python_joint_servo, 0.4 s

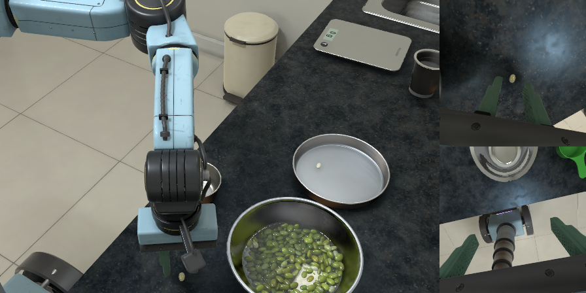R joints 111 38 -84 104 111 -104 69, 399 -159 1150, 0 0 -100, 0 -100 0, 110. L joints 90 30 -102 87 91 -78 3, 499 149 897, 0 0 -100, -81 -59 0, 32. Torso joints 277. Camera 776 -208 1595, -36 62 -70, 86 51 1
right.servo_j([1.937, 0.671, -1.464, 1.817, 1.940, -1.817, 1.208])
right.gripper.move(0.110)
left.servo_j([1.568, 0.525, -1.787, 1.510, 1.584, -1.353, 0.044])
left.gripper.move(0.032)
torso.move(0.277)

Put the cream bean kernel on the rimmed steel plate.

left.servo_j([1.526, 0.515, -1.797, 1.490, 1.552, -1.319, 0.041])
